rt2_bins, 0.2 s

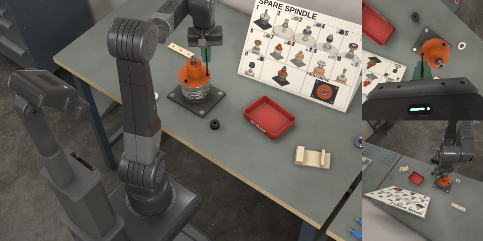R 492 91 199, 0 0 -100, -62 78 0, 4. Base. Camera -405 -671 1349, 43 45 -78, 64 -77 -9

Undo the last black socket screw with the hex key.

0 128 126 129 128 128 38 255 128 128 128
